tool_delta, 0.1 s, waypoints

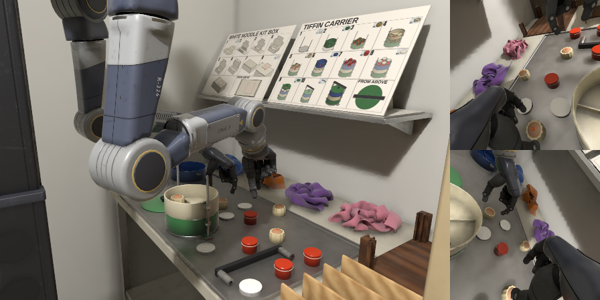R 82 299 815, 12 99 -4, 26 0 97, 29, tips 15 16 124, 15 77 125, 7 44 74, -10 40 66, -21 39 60. L -8 372 1008, -1 98 -18, -99 1 11, 34, tips 15 -13 125, 15 -80 125, 6 -43 74, -10 -40 66, -21 -39 59. Base. Camera 1240, 0 23 97, 100 0 0

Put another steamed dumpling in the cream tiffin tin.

R465470523500499501500t500499500i500500500m500500499r500500499l500500500 L499500500500499499501t500500500i500500500m500500500r500499500l499500500 B500500500
